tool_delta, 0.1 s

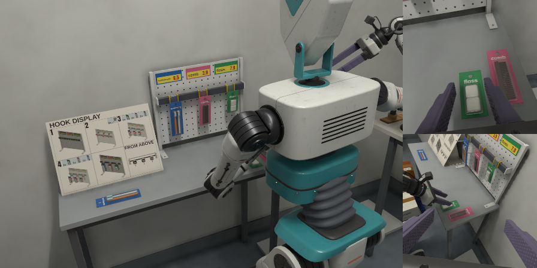R 501 408 1330, -76 63 19, 22 -3 97, 128. L 184 735 1291, -25 72 65, 93 0 36, 52. Base. Camera 804, -3 45 89, 100 6 0

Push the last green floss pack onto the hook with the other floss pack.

L500500500 B500500500
